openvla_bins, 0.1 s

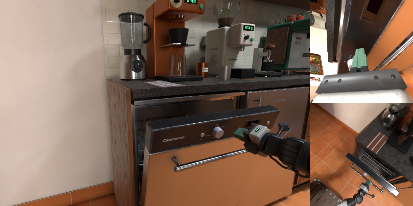R 309 111 643, -40 -14 91, 51 79 34, 0. Camera 988, -1 -98 -21

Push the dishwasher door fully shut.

128 128 130 128 129 131 0
